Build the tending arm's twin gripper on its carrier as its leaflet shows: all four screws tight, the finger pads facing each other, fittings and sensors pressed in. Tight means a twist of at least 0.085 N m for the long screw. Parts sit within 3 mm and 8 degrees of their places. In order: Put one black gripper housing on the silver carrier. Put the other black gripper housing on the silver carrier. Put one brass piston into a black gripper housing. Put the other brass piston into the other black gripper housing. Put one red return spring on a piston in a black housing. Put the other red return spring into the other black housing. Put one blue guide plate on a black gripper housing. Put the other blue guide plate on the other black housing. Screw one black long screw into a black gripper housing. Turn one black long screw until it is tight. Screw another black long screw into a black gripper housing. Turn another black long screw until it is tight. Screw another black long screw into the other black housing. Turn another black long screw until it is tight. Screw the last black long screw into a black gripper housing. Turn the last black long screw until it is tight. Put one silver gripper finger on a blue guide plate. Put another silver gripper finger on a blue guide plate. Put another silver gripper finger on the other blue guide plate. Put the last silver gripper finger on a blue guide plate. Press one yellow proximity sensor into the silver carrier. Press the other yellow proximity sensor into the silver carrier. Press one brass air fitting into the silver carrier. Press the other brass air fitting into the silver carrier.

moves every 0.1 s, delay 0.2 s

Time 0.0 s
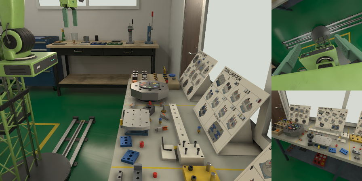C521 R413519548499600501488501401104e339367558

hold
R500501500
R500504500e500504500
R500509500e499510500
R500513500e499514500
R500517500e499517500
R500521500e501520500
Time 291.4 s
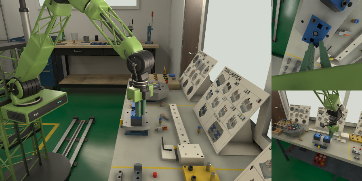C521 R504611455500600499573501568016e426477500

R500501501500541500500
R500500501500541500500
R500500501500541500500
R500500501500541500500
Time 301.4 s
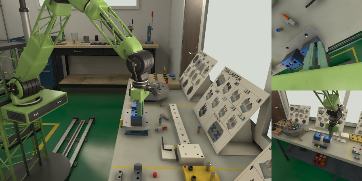C521 R507611454500600501452501412007e426477500

R500500500500539500500
R500500500500539500500
R500500500500538500500
R500500500500538500500
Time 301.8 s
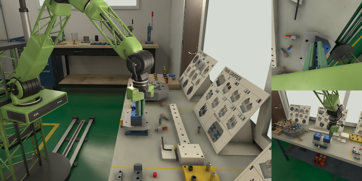C521 R506611454501600501408501461007e426477500

R500500500500539500500
R500500500500540500500
R500500499500540500500
R500500499500540500500
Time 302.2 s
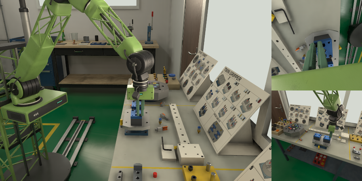C521 R505611453501600500401501513007e426477500

R500500499500541500500
R500500500500541500500
R500500500500541500500
R500500500500541500500
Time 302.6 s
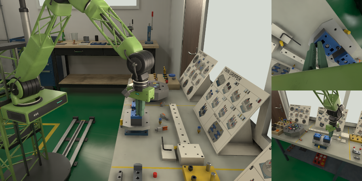C521 R504611453501600499427501568007e426477500

R500500500500541500500
R500500500500540500500
R500500500500540500500
R500500500500533500500
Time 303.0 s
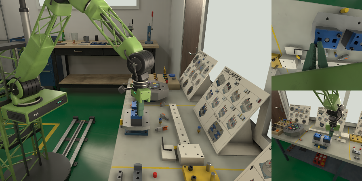C521 R503611454500600499488501599007e426477500

R500500500500517500500
hold
hold
R500500500500483500515
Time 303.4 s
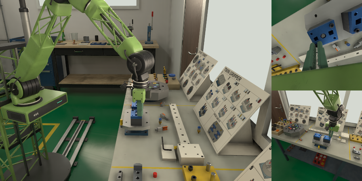C521 R503612454500600499519501598007e426477500

R500499500500467499508
R500500500500461499500
R500500500500461500500
R501500500500461500500
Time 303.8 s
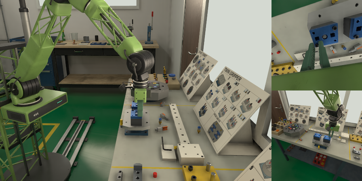C521 R503611454501600499487501599016e426477500

R501500500500461500500
R500500500500461500500
R500500500500461500500
R500500500500461500500
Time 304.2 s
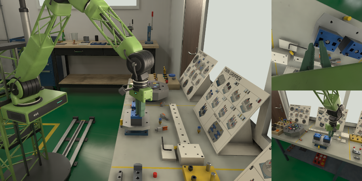C521 R504611453501600500433501574016e426477500

R500500500500461500500
R500500500500461500500
R499499500500461500500
R500500500500461500500
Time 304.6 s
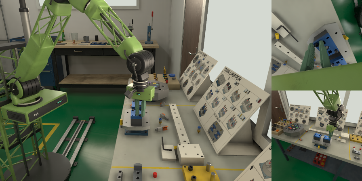C521 R505611453501600501401501516016e426477500

R500500500500460500500
R500500500500460500500
R500500500500460500500
R500500500500459500500
